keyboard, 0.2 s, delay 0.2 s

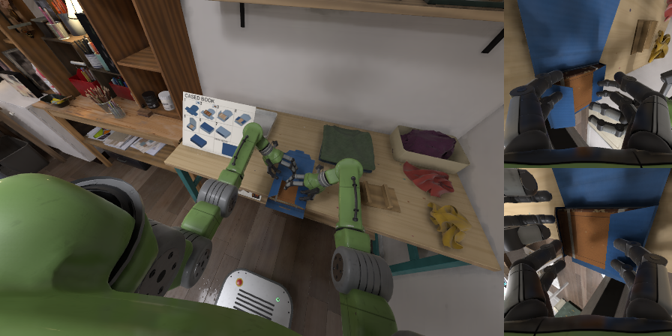R 195 667 385, -52 83 19, 79 55 -28, 76, tips 18 -46 147, 18 46 146, -18 45 146, -18 -46 147. L 162 643 466, 62 75 -22, 70 -66 -25, 76, tips 18 46 147, 18 -46 147, -18 -50 146, -18 45 147. Base. Camera 737, 0 79 61, 100 0 0

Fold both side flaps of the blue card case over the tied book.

R> z6 L> d3 f6 s1 middle 0 1 -1
